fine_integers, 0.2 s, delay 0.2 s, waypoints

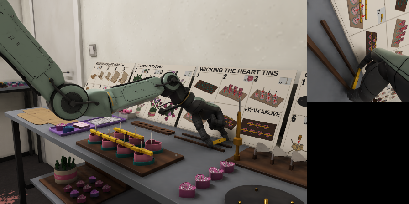R 756 -254 26, -3 -61 -79, 100 -7 1, 47, tips 19 12 148, 20 103 150, 8 54 76, -14 52 67. Base. Camera -26 -736 329, 68 71 -19, 72 -70 0
75596,-25368,2591,19100,17835,-6445,4673,1946,1232,14849,1965,10268,15017,814,5364,7579,-1416,5157,6725,0,0,0

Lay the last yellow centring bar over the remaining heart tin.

75507,-25238,2333,17478,16364,-8400,3145,2044,2062,14883,2028,9395,15017,812,5385,7640,-1419,5160,6716,-48,3,-1
